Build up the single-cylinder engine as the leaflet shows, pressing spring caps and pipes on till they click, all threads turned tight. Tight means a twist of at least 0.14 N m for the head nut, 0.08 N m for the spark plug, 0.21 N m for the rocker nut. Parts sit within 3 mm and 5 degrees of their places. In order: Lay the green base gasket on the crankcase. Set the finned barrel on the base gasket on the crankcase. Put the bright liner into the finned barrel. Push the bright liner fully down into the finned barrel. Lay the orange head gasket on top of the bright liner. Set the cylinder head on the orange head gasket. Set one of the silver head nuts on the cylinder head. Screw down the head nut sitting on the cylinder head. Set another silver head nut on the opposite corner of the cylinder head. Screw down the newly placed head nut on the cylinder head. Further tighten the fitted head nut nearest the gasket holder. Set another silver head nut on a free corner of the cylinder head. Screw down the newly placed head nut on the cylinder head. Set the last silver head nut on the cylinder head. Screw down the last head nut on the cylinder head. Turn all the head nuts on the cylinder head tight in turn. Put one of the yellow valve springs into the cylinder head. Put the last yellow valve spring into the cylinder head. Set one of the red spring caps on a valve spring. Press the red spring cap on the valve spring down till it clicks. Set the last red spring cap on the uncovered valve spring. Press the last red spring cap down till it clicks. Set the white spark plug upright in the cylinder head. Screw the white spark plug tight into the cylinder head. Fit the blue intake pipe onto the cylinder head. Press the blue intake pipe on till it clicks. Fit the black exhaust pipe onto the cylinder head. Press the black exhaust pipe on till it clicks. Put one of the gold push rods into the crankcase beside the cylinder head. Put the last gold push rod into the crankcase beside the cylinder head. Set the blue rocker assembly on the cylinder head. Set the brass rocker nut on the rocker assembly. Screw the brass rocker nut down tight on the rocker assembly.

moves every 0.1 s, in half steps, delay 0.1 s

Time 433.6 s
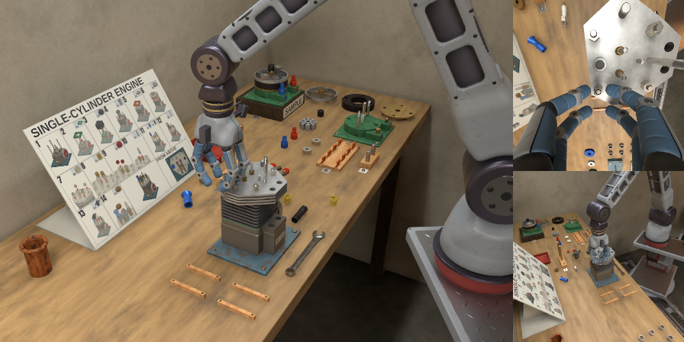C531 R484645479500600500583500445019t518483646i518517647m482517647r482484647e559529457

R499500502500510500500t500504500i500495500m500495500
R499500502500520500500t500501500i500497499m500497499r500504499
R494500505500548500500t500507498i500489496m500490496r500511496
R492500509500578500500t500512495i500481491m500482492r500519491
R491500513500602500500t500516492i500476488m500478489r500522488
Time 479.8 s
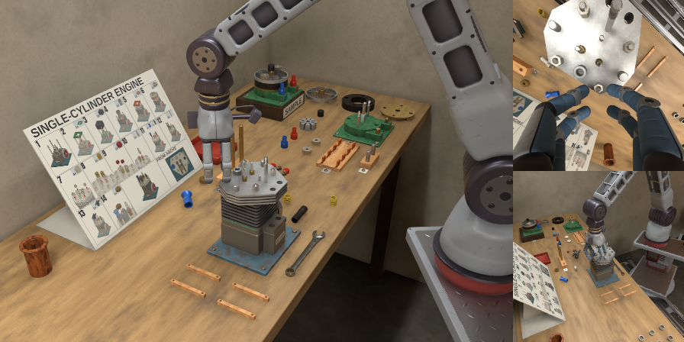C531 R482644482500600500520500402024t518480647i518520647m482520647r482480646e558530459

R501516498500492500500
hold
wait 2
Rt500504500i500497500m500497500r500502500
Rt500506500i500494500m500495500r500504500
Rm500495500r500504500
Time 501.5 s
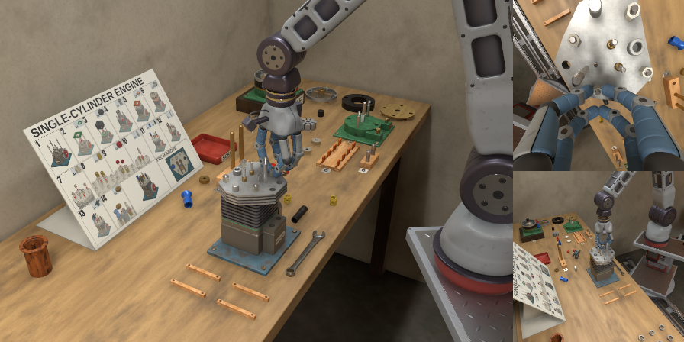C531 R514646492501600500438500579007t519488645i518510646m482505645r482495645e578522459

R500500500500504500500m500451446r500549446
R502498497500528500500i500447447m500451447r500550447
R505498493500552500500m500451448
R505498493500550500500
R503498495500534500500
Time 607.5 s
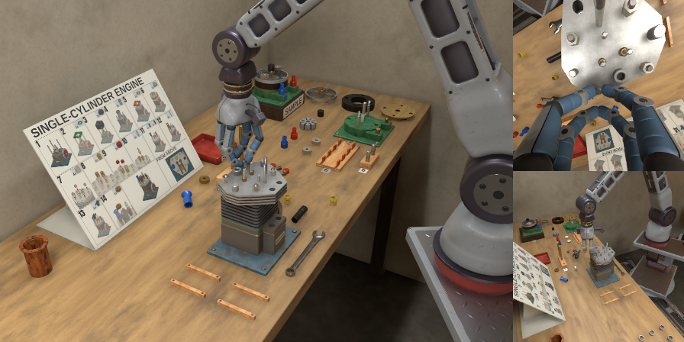C531 R492646504500600500416500446002t518491645i518509645m482504646r482495646e561530467

hold
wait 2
Rt500516492i500476487m500475485r500525486
R508500488t500501500i500499500m500499500r500501500
R508498488t500499500i500501500m500501500r500499500
hold
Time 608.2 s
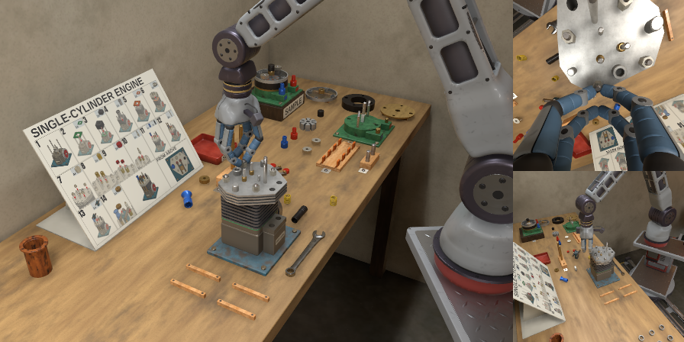C531 R493646503500600500416500446010t517488646i518513647m482506647r482493647e562529467

Rt501501499i500498499m500500499r500500499
R499498497t501502498i500498498m500500499r500500499
R499498497t501498499i500501499m500504500r500496500
R501500498500506500500t501493499i500506499m500511500r500489500
R504500501500534500500t501492500i500508500m500512500
R508500506500562500500t501493500r500491500
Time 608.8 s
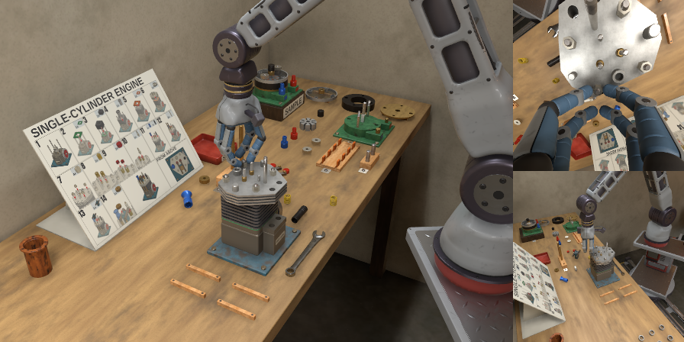C531 R493646502501600500414500449018t518482646i518516646m482512646r482487646e562529466

R511500505500576500500t500498501i500502501
R512500504500574500500t500501501
R507500500500548500500t500503500
R503502499t500502500
hold
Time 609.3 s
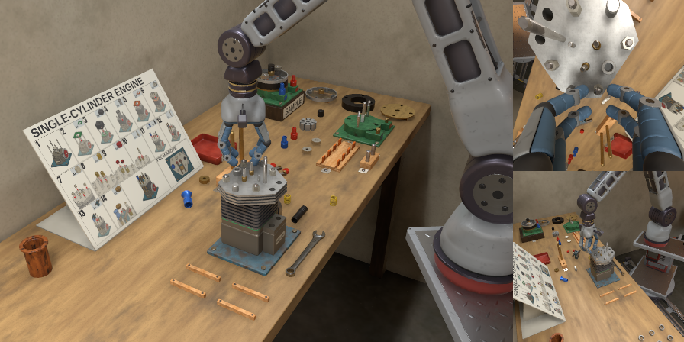C531 R496646503501600500400501501024t519480646i518520647m482519646r482481646e563528467

hold
R500500500
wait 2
Rt500503500i500497500m500497500r500502500
R500502500t500504500i500495500m500496500r500504500
Rt500504500i500495500m500496500
Rt500504500i500499500m500496500r500504500
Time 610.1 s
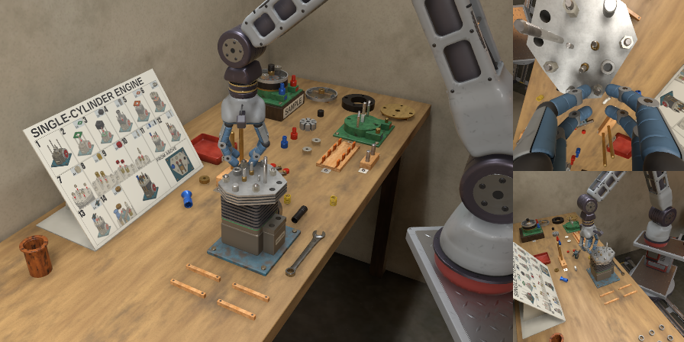C531 R496646503501600500400501501018t519484646i518518647m482516646r482484646e563529467

Rt500504500m500496500r500504500
Rt500504500i500500499m500496500r500504500
Rt500504500m500495500r500504500
Rt500502500m500495500r500504500
Rt500499500m500495500r500504500
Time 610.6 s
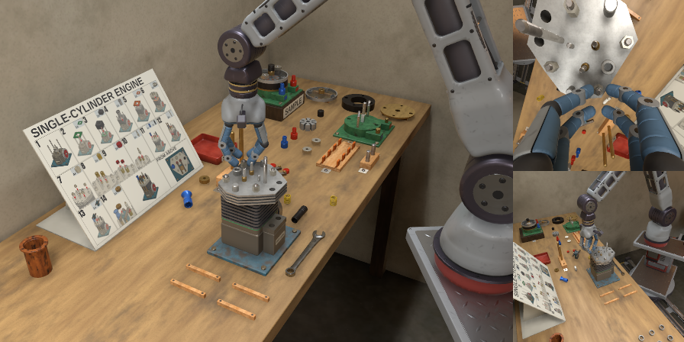C531 R496646503501600500400501501015t519487647i518519647m482510646r482489646e563529467

Rm500495500r500504500
Rm500495500r500504500
Rr500504500
Rm500499500r500502500
R500502500500502500500t500512495i500482493m500482490r500517491
R503502499500518500500t500525487i500465481m500466476r500533477
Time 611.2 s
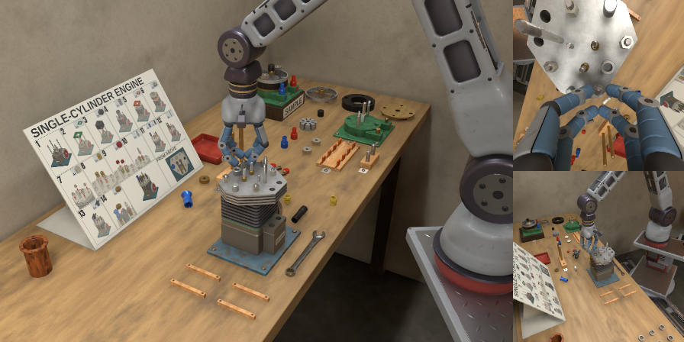C531 R496646503501600500400501501015t519487646i518518646m482505647r482493646e563529467

R506502499500534500500t500533479i500454468m500457463r500543464
R504500498500534500500i500460472r500541466
R503500499500526500500r500541466
R500500500502516501500m500458465r500541467
hold
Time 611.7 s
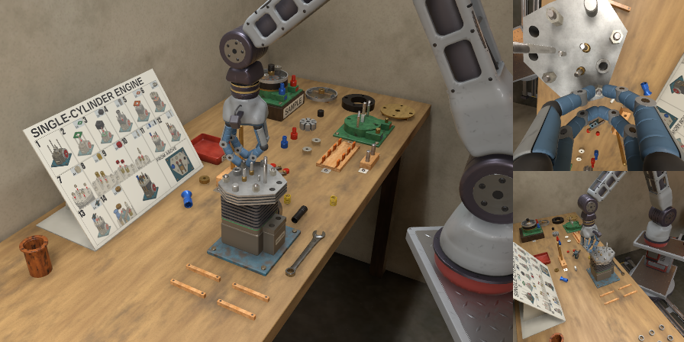C531 R497646503501600500403501524006t517490645i518512644m482504645r482495645e564528466

hold
hold
hold
R499500502499506502500
R500500500499512502500
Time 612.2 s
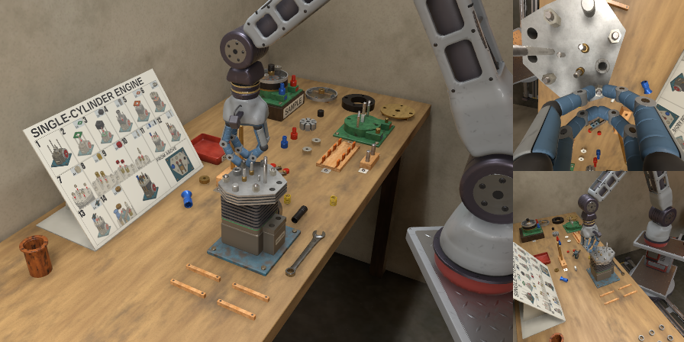C531 R497646503500600500404501527006t517490645i518512644m482504645r482495645e564528466

R500500500500514500500
R500500500500512500500
hold
hold
hold
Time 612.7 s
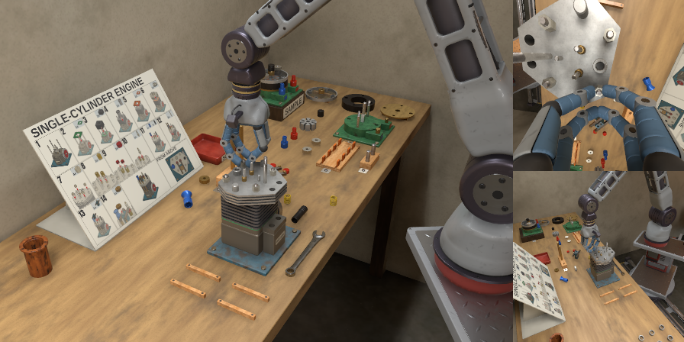C531 R497646502501600499406501533006t517490645i518512644m482504645r482495645e564528466

hold
hold
R496500502500490500500t502530481i499460472
R494500501500478500500i499460472
R493500503502472501500i499460472
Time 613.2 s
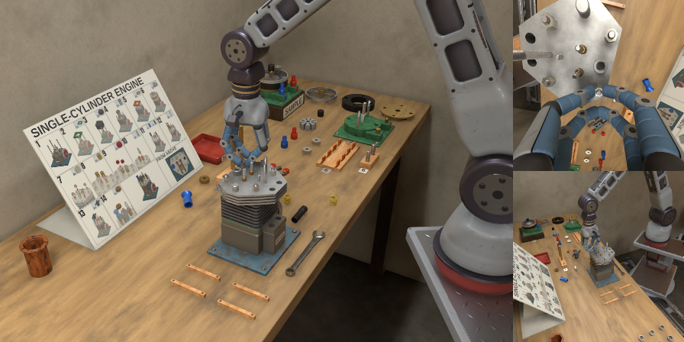C531 R497646503501600499403501526006t518490645i518512644m482504645r482495645e564528467

R494500501502474501500i498460472
R494500501500482500500i498460472
R497500501t500530481i498460472
Ri498460472
Ri499460472
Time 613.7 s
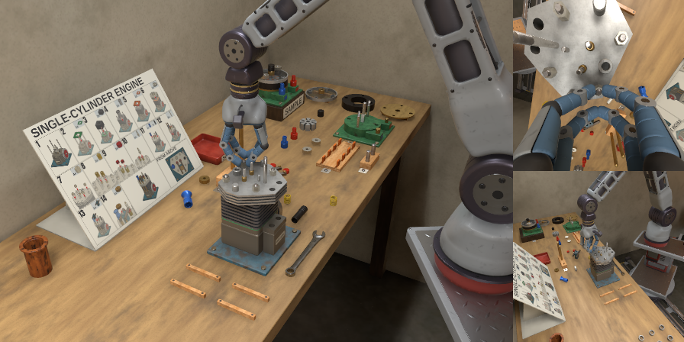C531 R496646503501600500401501513007t519489645i518512644m482504645r482494645e564528467

Rt500523487i499468481m500466476r500533477
Rt500508496i500488495m500487494r500513494
R498498499t500499500i500500501m500500501r500500501
Ri500501500m500500499r500499500
Rm500500499
R500500500t500500499i500501500m500500499r500500499
Rt500498499i500502499m500502499r500498499
Rt500494500i500507500m500507500r500493500
Rt500492501i500508501m500511501r500490501
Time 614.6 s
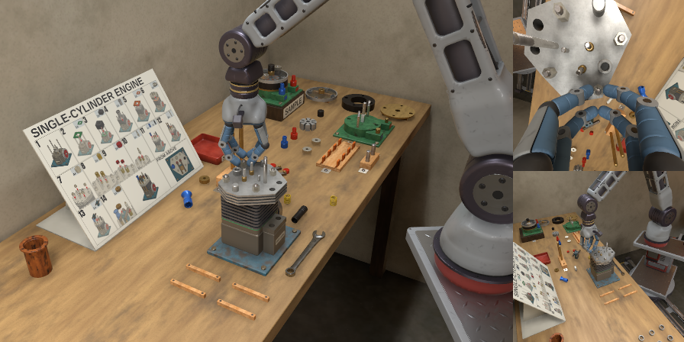C531 R496646503501600500401501513015t519485645i518516644m482508645r482490645e564528467

Rt500494501m500511501r500491501
Rt500498501i500503502r500494501
Rt500501500i500500501m500504500
Ri500498500
R500498500t499501500i500497500r500499500
Ri500498500
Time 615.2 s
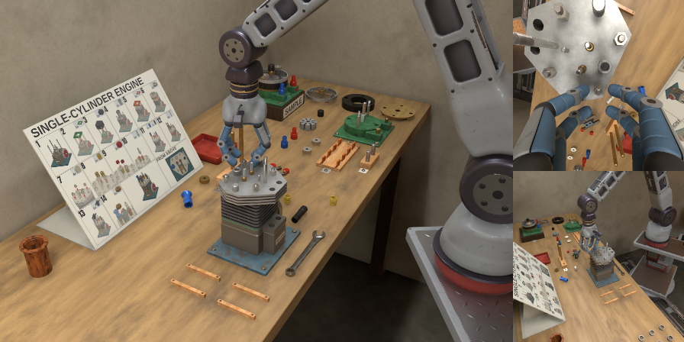C531 R496646503501600500401501513024t519480646i518521646m482519646r482481646e564528467

R500498500
R500498500
hold
hold
hold
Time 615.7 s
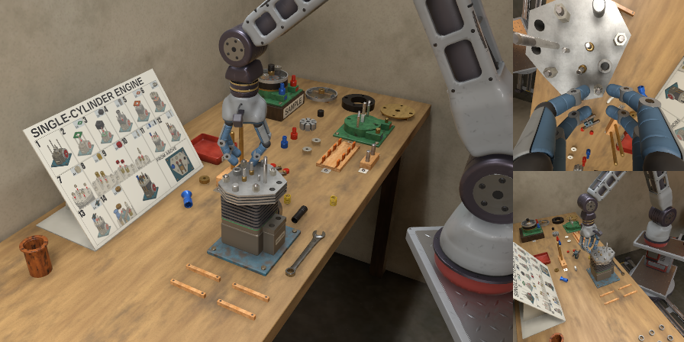C531 R496645503501600500401501513023t518481646i518519646m482519646r482481646e564528466

R500482500
R501464498500502500500
R512458494500512500500
R524464487500526500500
R550474474502550501500
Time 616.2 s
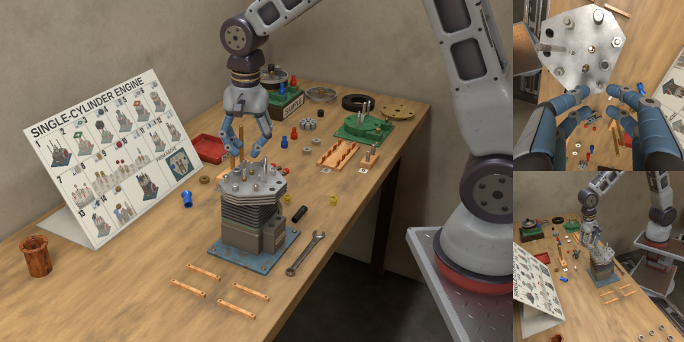C531 R500637501500600500403500526023t518481646i518519646m482519646r482481646e569525464

R568488462503570499500
R571500461501574498500
R559512468501564498500
R539524478500542500500
R518532491500520500500
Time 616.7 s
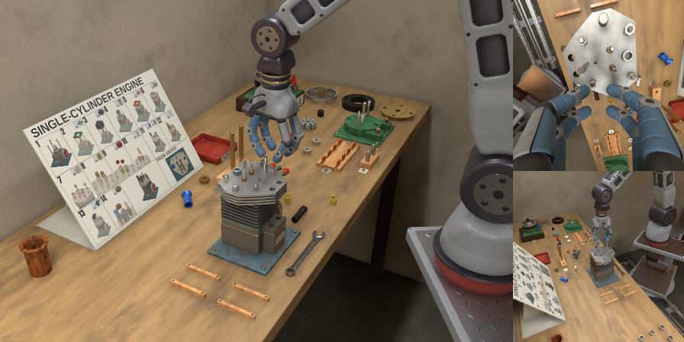C531 R514640493501600501429500571023t518481646i518519646m482519646r482481646e581520457

R506524499
hold
R500502500
hold
hold
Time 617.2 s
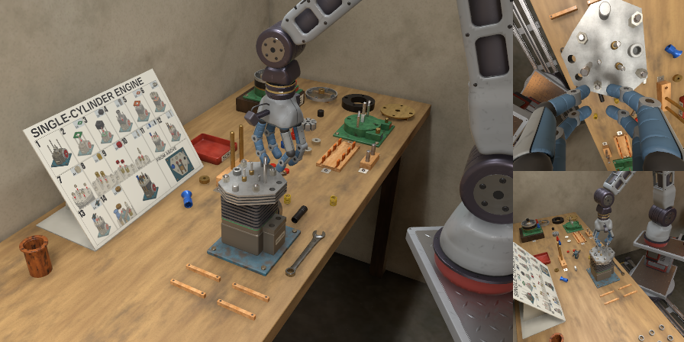C531 R514642493501600501430500571023t518481646i518519646m482519646r482481646e580521458

hold
R498514499
R498526499498500499500
R498522499
R500508500
hold
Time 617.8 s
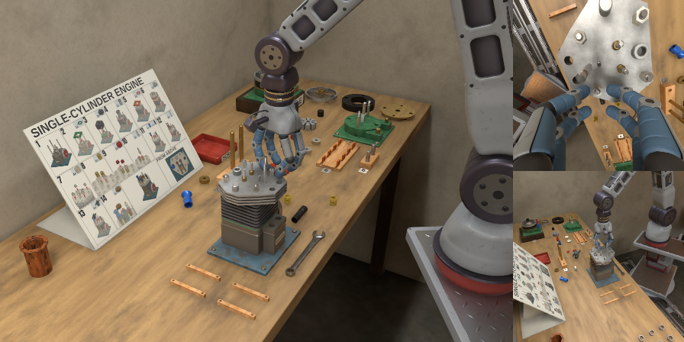C531 R514646493502600500430501571023t518481646i518519646m482519646r482481646e577522459

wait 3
R502500501t500502500i500497500m500497500r500503500
R502502501t500504500i500496500m500495500r500505500
Ri500496500
Rt500504500i500496500m500495500r500505500
Rt500504500i500496500m500495500r500505500
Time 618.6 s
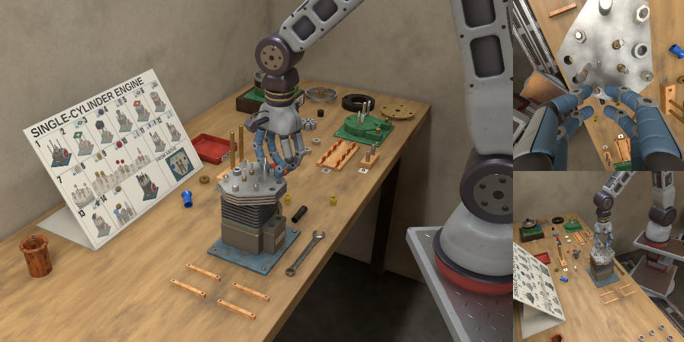C531 R514646493502600500430501571015t518485646i518516646m482514646r482485646e577522459

Ri500496500m500495500r500505500
Rt500499500i500496500m500495500r500505500
Ri500496500m500495500r500505500
Ri500501500m500495500r500505500
Rm500495500r500505500
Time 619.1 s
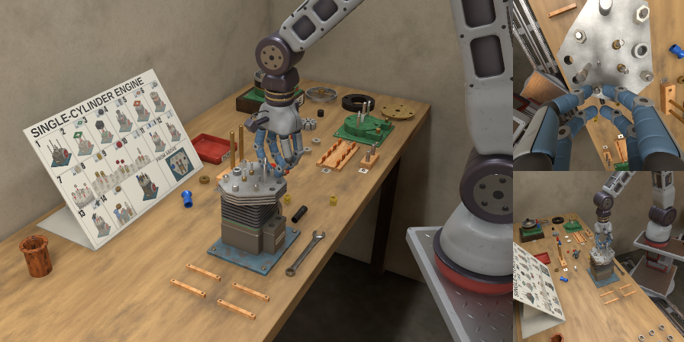C531 R514646493502600500430501571012t518484646i518513646m482507647r482493647e577522459

Rt500513495i500482492m500483491r500517491
Rt501525487i500465479m500468477r500532477
Rt501532480i500455466m500458463r500542463
R500500500502504501500i500457467m500459465r500541465
R502500497501522503500r500541466
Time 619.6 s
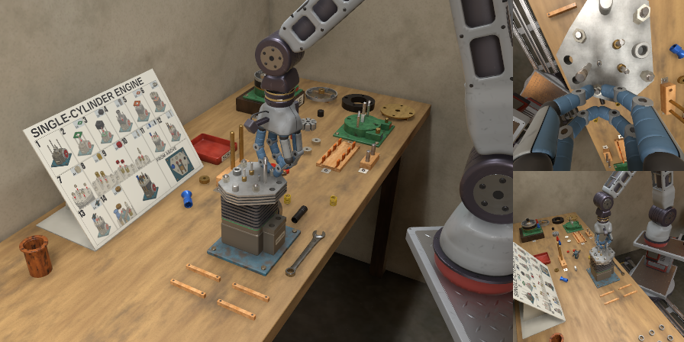C531 R514646493501600501431501572006t519488645i518510645m482504645r482495645e577522459

R505500493499538502500t499531481i500457468m500460467
R503500495497540501500
R503500495500530500500t500530481
R502500497500516500500
hold
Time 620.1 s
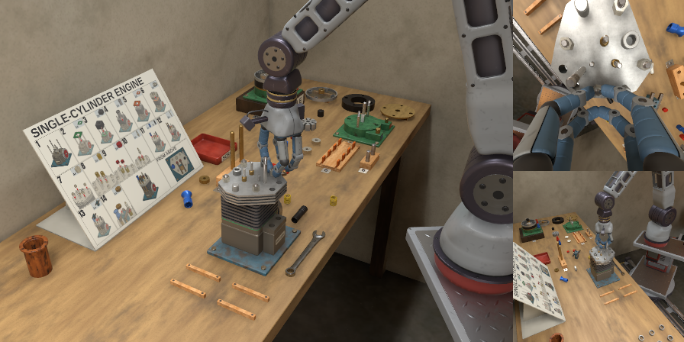C531 R515646492501600500452500588006t516488645i518510645m482504645r482495645e578521459

hold
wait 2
R503500499500506500500
R503500499500510500500
R501500498500510500500
R501500498500508500500
